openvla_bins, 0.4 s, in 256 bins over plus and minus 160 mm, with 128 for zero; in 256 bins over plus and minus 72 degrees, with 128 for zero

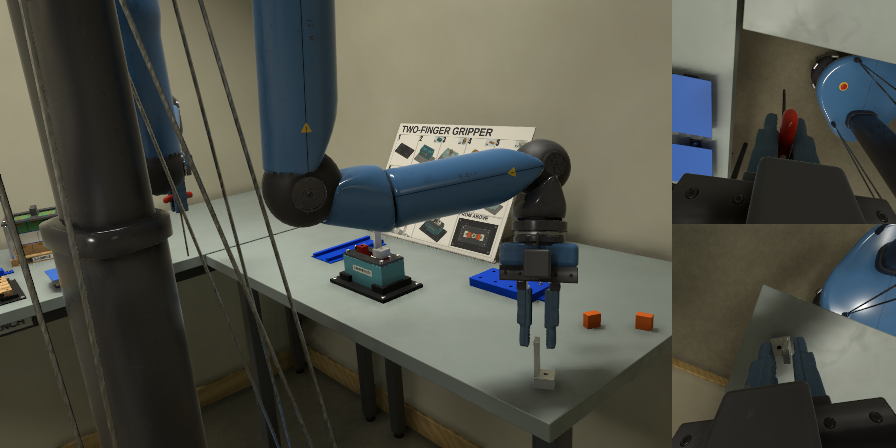R 264 148 747, -3 100 -5, -92 -1 39, 21. L -362 -41 1322, 10 96 27, 61 15 -78, 16. Base. Camera 1238, -10 -96 -27

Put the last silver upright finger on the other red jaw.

129 141 132 128 128 128 45 128 128 128 128 128 128 24 128 128 128
